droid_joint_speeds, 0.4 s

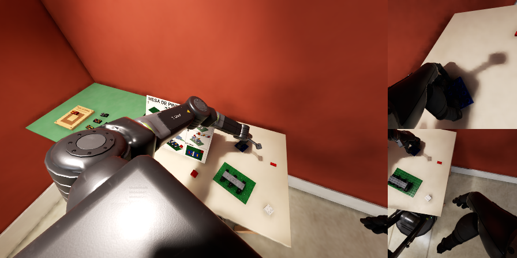R joints 66 79 -66 111 -81 82 -144, 333 -330 300, -57 29 -77, 81 8 -57, 96, tips 15 -12 123, 21 106 124, 4 106 125, -13 107 122, -28 104 102. L joints 67 11 -115 50 54 -31 61, 579 83 2, -8 2 -100, -98 17 9, 29, tips 16 -17 107, 16 -77 108, 7 -44 75, -10 -40 66, -21 -39 59. Torso joints 399. Base. Head 40 52. Camera 49 46 724, 47 40 -79, 64 -77 0

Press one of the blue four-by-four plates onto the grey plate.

[0.00, 0.00, 0.00, 0.00, 0.00, 0.00, 0.00, 0.00, 0.000, 0.000, 0.000, 0.000, 0.000, 0.000, 0.000, 0.000, 0.000, 0.000, 0.000, 0.000, 0.000, 0.000, 0.000, 0.01, 0.01, 0.00, 0.02, -0.01, -0.01, 0.01, 0.76, 0.002, -0.004, 0.000, 0.002, 0.014, -0.002, 0.000, 0.000, 0.000, 0.000, 0.000, 0.000, 0.000, 0.000, 0.000, 0.000, 0.000, 0.000, 0.000, 0.00, 0.00]
